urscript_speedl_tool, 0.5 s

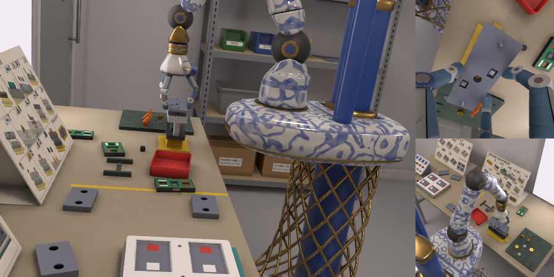R -69 307 1353, 1 100 0, -99 1 -11, 63, tips 0 -46 147, 29 21 146, -30 21 145. Base. Camera 426, 3 29 96, 99 -12 0

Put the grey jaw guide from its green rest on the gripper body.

speedl(in_tool([-0.001, 0.001, 0.023, 0.00, 0.00, 0.00]), a=5)
rq_move(169)
set_thumb([0.000, -0.002, 0.001])
set_index([0.001, 0.003, 0.001])
set_middle([-0.002, 0.003, 0.002])
set_base([0.000, 0.000, 0.000])
